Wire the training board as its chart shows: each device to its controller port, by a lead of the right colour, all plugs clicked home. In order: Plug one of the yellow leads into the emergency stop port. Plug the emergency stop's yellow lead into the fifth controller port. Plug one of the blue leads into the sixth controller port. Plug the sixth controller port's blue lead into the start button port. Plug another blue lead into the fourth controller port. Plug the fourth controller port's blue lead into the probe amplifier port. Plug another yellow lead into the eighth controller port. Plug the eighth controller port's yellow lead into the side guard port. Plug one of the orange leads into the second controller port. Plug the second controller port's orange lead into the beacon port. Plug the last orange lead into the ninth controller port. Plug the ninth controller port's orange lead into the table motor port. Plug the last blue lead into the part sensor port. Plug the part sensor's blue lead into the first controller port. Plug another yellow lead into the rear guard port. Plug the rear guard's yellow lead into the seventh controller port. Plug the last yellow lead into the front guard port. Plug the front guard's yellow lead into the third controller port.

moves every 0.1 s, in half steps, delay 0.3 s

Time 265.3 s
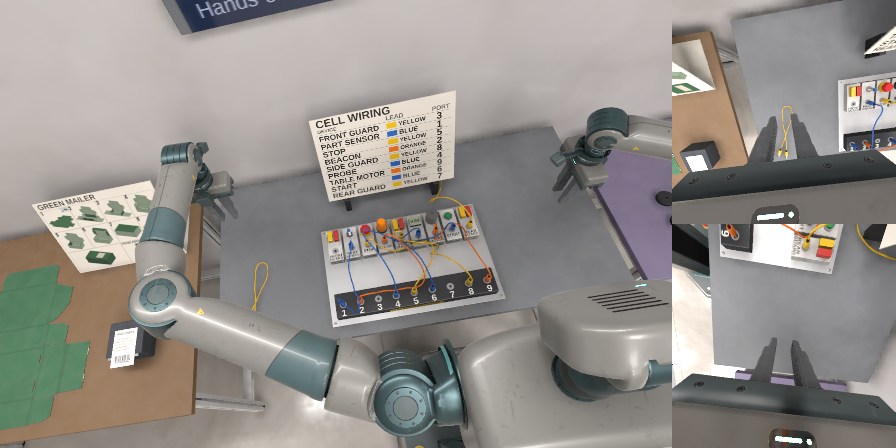C562 R615741384500600500487500599027e692679347 L386722375500600500599500513027e398650290

R488500499
R472500499500500504500
R446500499498500514500
R421500500497500528500
R399504499495500542500
R385510500494500552500
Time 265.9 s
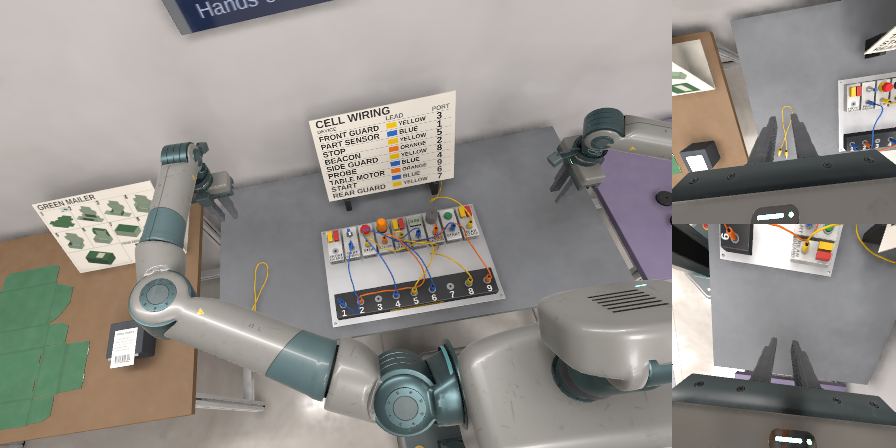C562 R613742384499600500487500599027e691680348 L386722375500600500599500513027e398650290

R381524499493500556500e492552497
R385542502493500558500e495562491
R397564499495500558500
R413582499495500558500
R432584498496500548500
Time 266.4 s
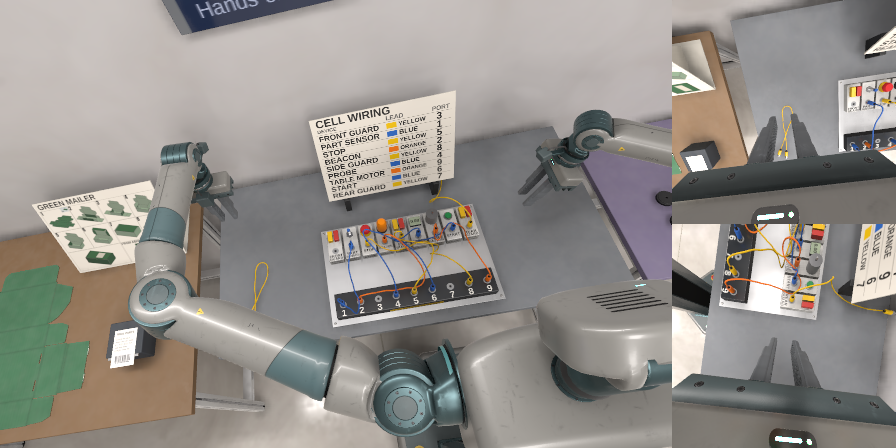C562 R590744384468595495487501599027e688686350 L386722375500600500599500513027e398650290

R446578497498502536500
R460560495499502520500
R470542494
R482522496
R490512497
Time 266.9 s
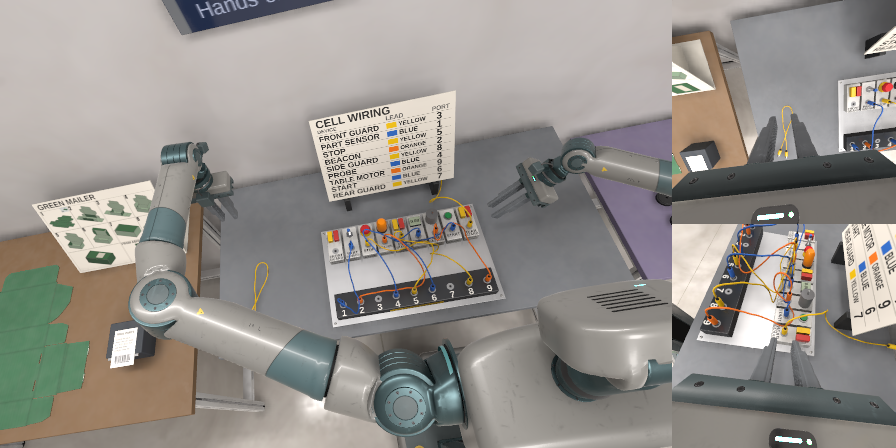C562 R573760384438578491487500599027e688703346 L386722375500600500599500513027e398650290

hold
R500502498
hold
hold
hold
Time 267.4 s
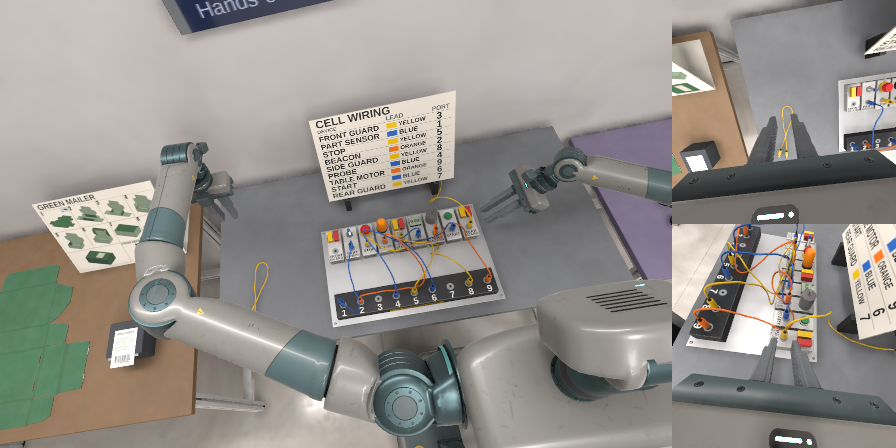C562 R570765384437577492487500599027e686707345 L386722375500600500599500513027e398650290

R490512497500500502494
R478524495
R465538494
R463542493
R467540494
R474532495
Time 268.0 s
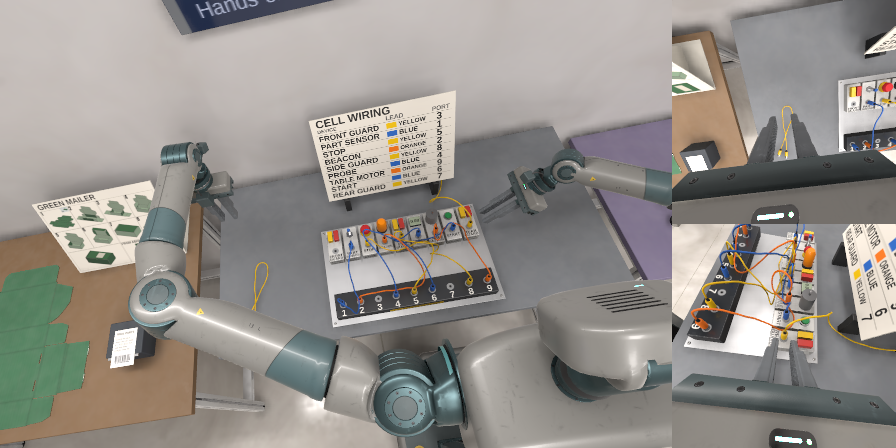C562 R568767384436577492487500599021e684709346 L386722375500600500599500513027e398650290

R486520496
R494512497
hold
hold
hold
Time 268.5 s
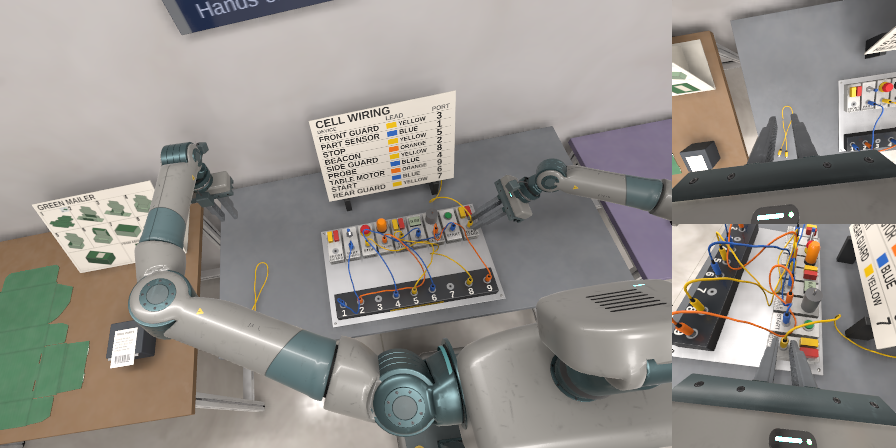C562 R561775383436576492487500599021e679714348 L386722375500600500599500513027e398650290

R502498498500500500479
hold
hold
hold
hold
